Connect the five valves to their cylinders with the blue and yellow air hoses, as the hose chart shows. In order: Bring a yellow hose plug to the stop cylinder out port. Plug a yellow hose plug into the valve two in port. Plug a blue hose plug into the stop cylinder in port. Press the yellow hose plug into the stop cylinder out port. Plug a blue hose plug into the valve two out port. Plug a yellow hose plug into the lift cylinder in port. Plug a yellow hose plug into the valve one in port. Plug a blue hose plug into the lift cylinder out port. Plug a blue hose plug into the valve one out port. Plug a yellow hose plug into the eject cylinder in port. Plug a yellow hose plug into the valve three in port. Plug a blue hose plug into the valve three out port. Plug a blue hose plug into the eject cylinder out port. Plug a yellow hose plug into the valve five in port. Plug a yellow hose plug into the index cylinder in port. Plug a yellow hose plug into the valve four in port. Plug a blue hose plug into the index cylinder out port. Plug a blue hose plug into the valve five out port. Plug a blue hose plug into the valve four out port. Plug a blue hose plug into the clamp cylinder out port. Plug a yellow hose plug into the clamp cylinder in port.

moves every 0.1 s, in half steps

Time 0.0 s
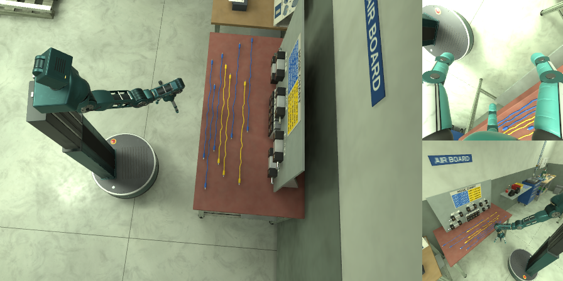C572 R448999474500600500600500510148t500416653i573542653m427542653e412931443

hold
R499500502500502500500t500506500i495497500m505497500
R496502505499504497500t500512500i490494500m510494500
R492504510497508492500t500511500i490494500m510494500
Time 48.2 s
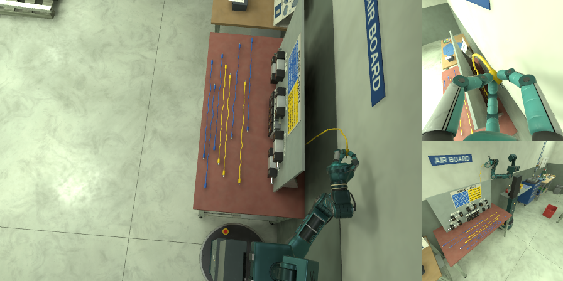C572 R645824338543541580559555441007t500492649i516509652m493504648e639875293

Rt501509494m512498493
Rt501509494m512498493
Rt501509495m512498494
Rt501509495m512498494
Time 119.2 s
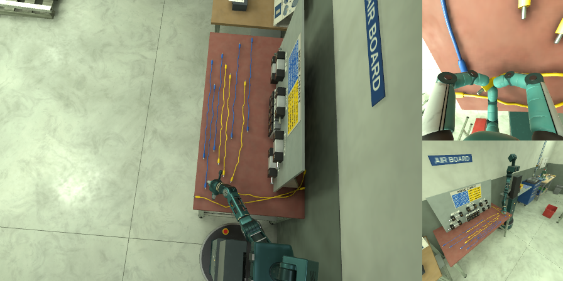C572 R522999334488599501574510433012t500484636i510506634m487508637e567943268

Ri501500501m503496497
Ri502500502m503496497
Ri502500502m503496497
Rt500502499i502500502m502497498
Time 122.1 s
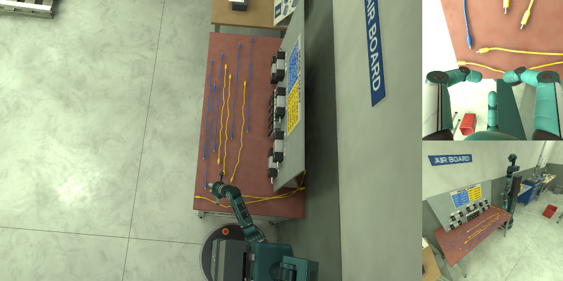C572 R527998324496600501582504443041t500471636i525514636m475514637e572951254

R515438461498484493500
R511454472500488494500
R507472481500492496500
R504488491
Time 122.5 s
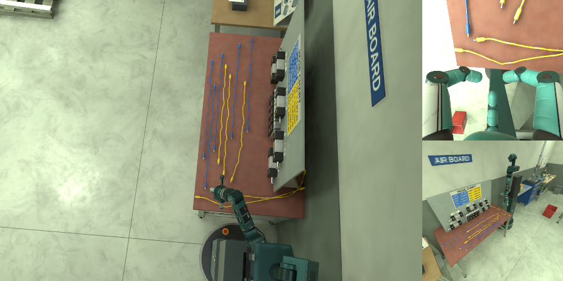C572 R530987317500600501587501451041t500471636i525514636m475514637e573952252

hold
hold
hold
B499500501
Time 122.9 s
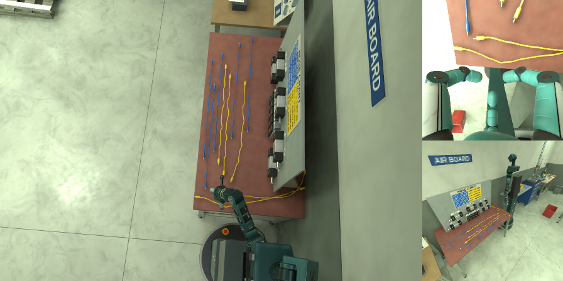C572 R530987317500600500587500451041t500471636i525514636m475514637e573951252

B490500505
B475500512
B461499521
B456499526
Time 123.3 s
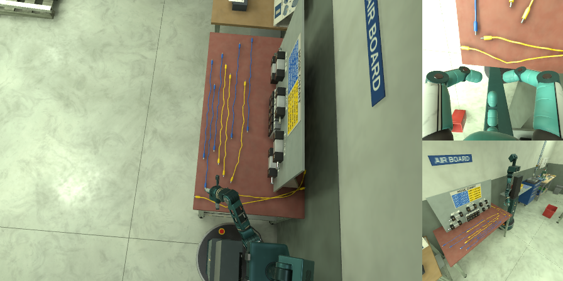C572 R521987316499600500588501453041t500471636i525514636m475514637e563951253

B461499523
B475499515
B489499507
B492500500
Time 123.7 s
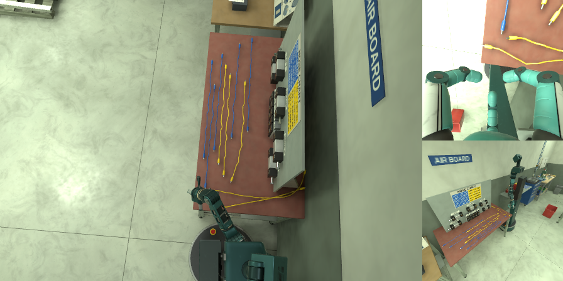C572 R500987315501600500591499458041t500471636i525514636m475514637e550951253

B486500497
B476500498
B466500500
B457499501
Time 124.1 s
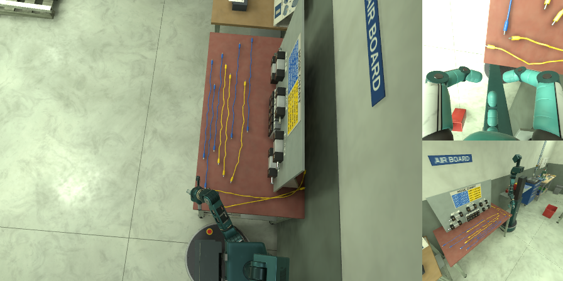C572 R496987315499600500590501457041t500471636i525514636m475514637e541951253

B449499501
B443500500
B438500498
B435500500
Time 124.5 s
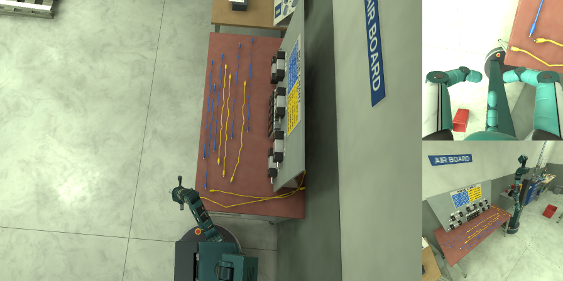C572 R471987315500600500590500457041t500471636i525514636m475514637e518951253

B431500501
B429500500
B428500500
B428500500
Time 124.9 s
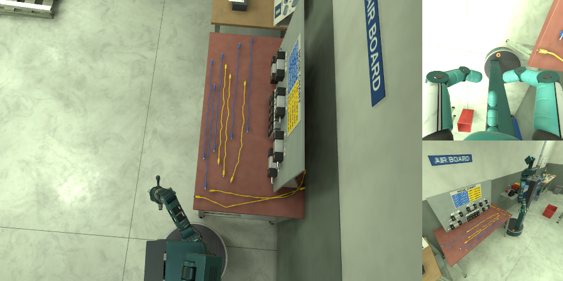C572 R441987315500600500591500457041t500471636i525514636m475514637e488951253

B430500501
B433499501
B437500500
B443500499
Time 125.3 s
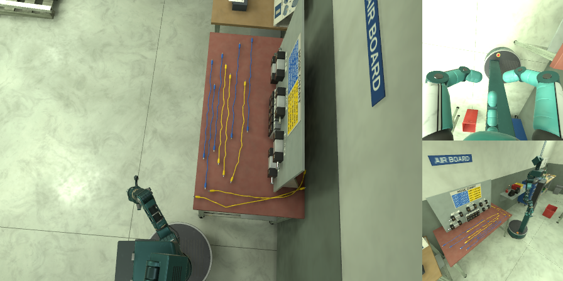C572 R412987315500600500591500458041t500471636i525514636m475514637e460951253

B449500499
B456500501
B463500500
B472500500
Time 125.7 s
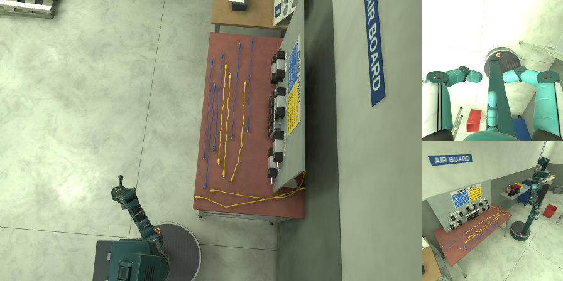C572 R393987315500600500591500458041t500471636i525514636m475514637e440951253

B481500500
B490500500
B497500502
B499500507
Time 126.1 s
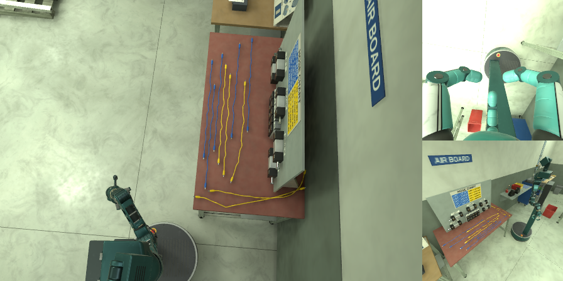C572 R387987315500600500591500458041t500471636i525514636m475514637e435951253

B498500514
B496500522
B495500530
B494499537
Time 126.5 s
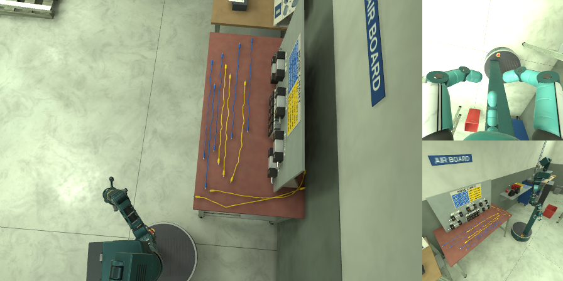C572 R383987312500600500593500462041t500471636i525514636m475514637e432951253

B492499543
B491499549
R501498498 B490499555
B490499561
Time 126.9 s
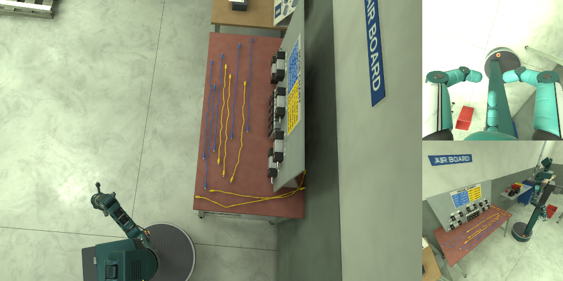C572 R366987304500600500597500477041t500471636i525514636m475514637e425951253

R496500499 B489499565
B488499570
B487499574
B486499578
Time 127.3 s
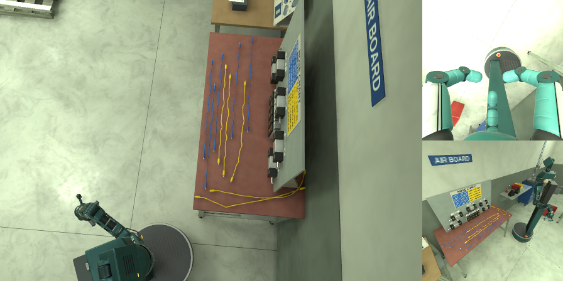C572 R347987289500600500600500497041t500471636i525514636m475514637e415951251

B485499581
B485498584
B485498586
R501500498500498500500 B485498586
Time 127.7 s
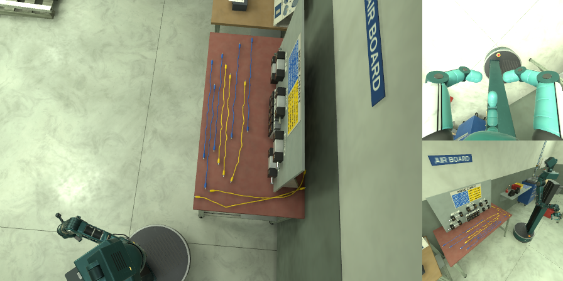C572 R328987265500600500598500522041t500471636i525514636m475514637e403951246

B485498586
B485498585
B485498585
R500500500 B486498583
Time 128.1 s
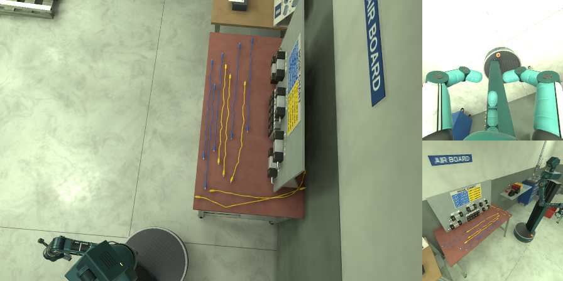C572 R316987238500600500589500546041t500471636i525514636m475514637e393951237

B486498581
B486498579
B487498576
B488498571
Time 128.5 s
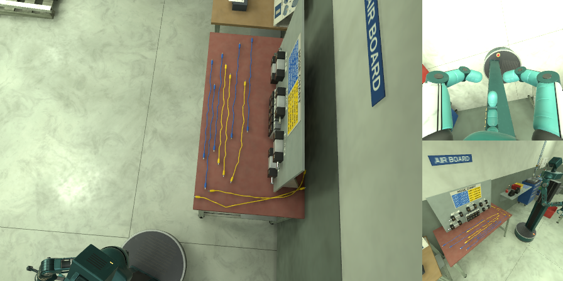C572 R310987210500600500575500566041t500471636i525514636m475514637e386951228

B489498567
B490498562
B491498556
B491499551
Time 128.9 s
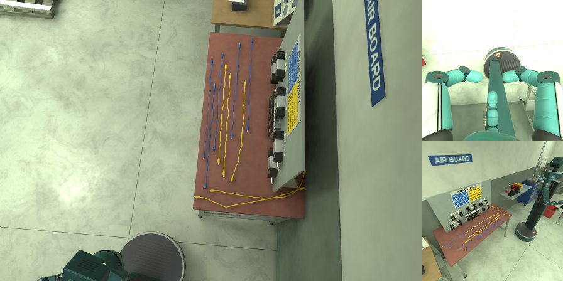C572 R311987187500600500562500579041t500471636i525514636m475514637e382951219

B492499545
B493499539
R501500503 B495499532
B496499525
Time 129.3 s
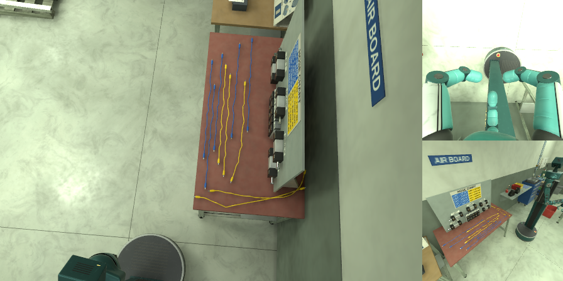C572 R314987173500600500552500585041t500471636i525514636m475514637e380951213

R501498503500502500500 B498499519
R499498502 B499499511
R499500502
B504499502
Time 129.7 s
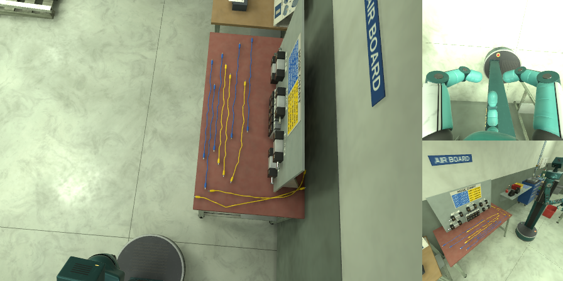C572 R315987170500600500550500587041t500471636i525514636m475514637e380951212

B509499501
B515499503
B520499505
B525499508
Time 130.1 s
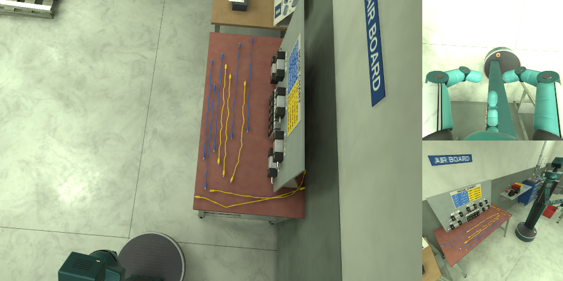C572 R315987175500600500551500586041t500471636i525514636m475514637e381951218

B529500510
B534500511
B539500511
B544500510
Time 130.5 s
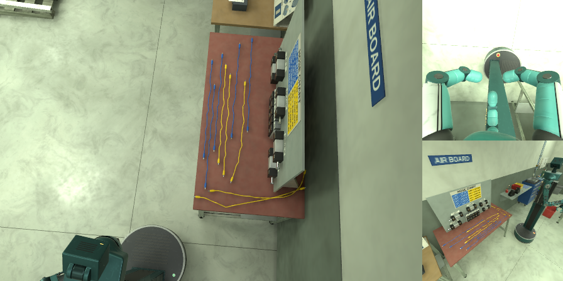C572 R316987190500600500551500586041t500471636i525514636m475514637e382951231

B548501510
B552501510
B556502509
B560502508
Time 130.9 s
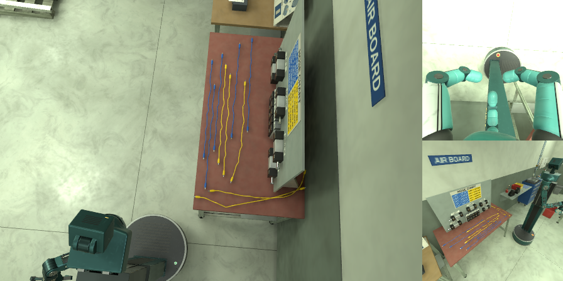C572 R318987211500600500550500586041t500471636i525514636m475514637e384951253

B563502506
B566502504
B569502503
B571502502
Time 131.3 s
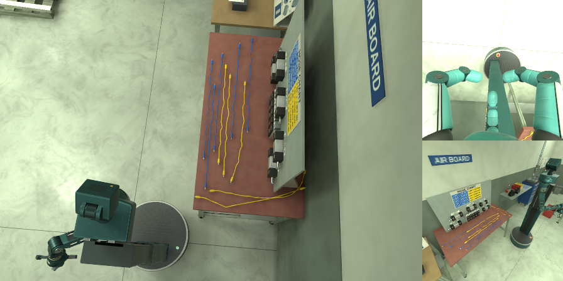C572 R321987238500600500549500587041t500471636i525514636m475514637e386951280

B573502500
B574502499
B576501498
B576501498
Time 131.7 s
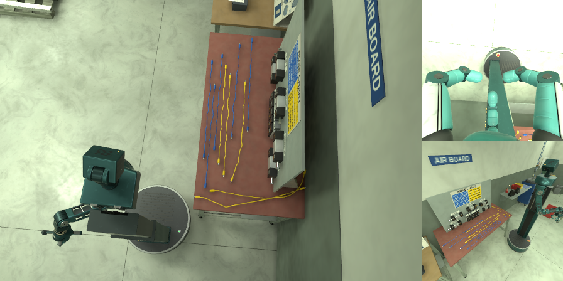C572 R324987269500600500549500587041t500471636i525514636m475514637e388951311

B577501498
B577501499
B577501499
B576501499
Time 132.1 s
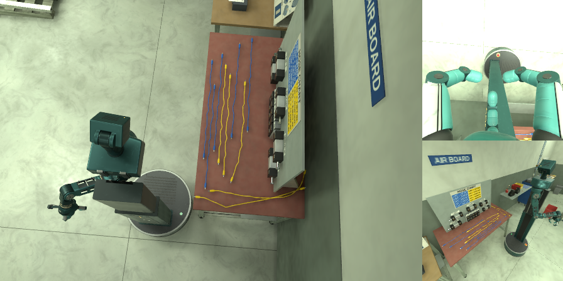C572 R326987301500600500549500587041t500471636i525514636m475514637e391951344

B575501498
B575500498
B572500498
B570500500
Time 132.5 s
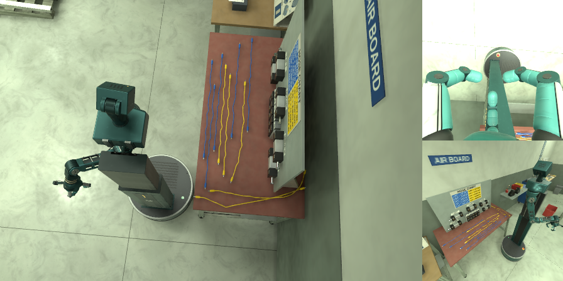C572 R328987333500600500549500587041t500471636i525514636m475514637e393951375

B568500501
B565500500
B562500500
B559500500
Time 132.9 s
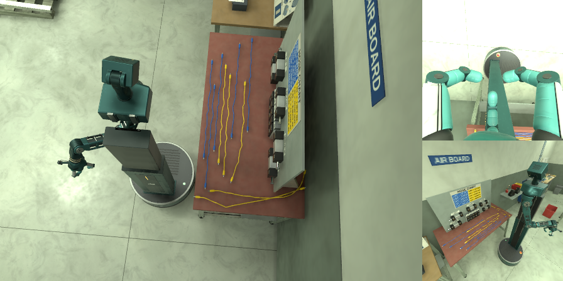C572 R330987357500600500549500587041t500471636i525514636m475514637e395951403

B555500501
B551500501
B547500501
B543500500
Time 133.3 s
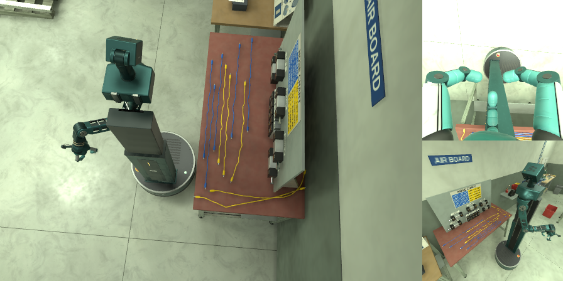C572 R332987382500600500549500587041t500471636i525514636m475514637e396951425

B538500500
B534500500
B528500500
B523500500
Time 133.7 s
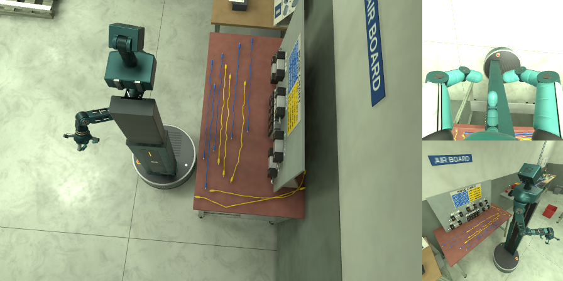C572 R333987397500600500549500587041t500471636i525514636m475514637e397951439

B518500501
B513500501
B508500501
B504500500
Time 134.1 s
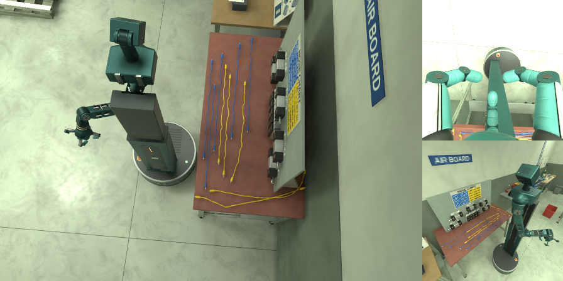C572 R333987403500600500549500587041t500471636i525514636m475514637e398951445

B504500495
B508500486
B515500476
R500498506 B521500466
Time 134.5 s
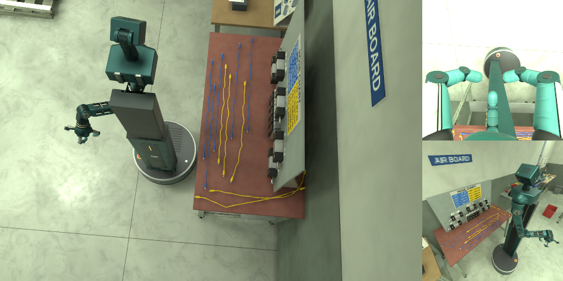C572 R332987408500600501552500586041t500471636i525514636m475514637e398951449

R501498509498500499500 B526499456
B531499446
R501500503 B536498439
B539498433
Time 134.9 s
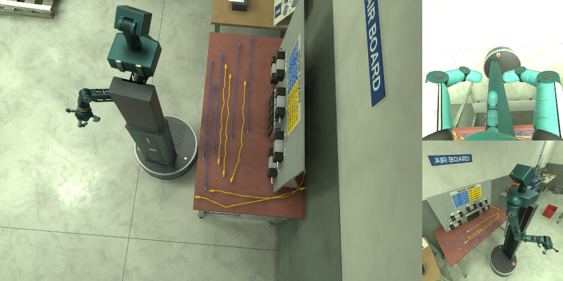C572 R330987431500600500562500579041t500471636i525514636m475514637e402951466

B543497427
R501498503 B546497422
B548496418
B549496416
